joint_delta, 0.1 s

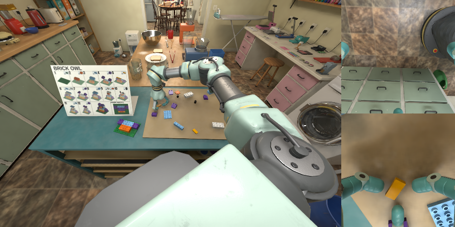R joints 85 35 -105 73 -113 85 6, 585 -258 874, 0 0 -100, -99 -13 0, 42, tips 0 -29 132, 25 14 133, -25 14 132. L joints 104 80 -85 118 -128 133 -100, 358 429 1095, 0 0 -100, 0 -100 0, 142, tips 0 82 147, 71 -41 147, -71 -41 147. Torso joints 407. Base. Head -32 50. Camera 91 -39 1438, 54 -34 -77, -53 -85 0

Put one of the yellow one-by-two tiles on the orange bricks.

R498499500498500498500499t500500500i500500500m500500500 B500500500 E500500
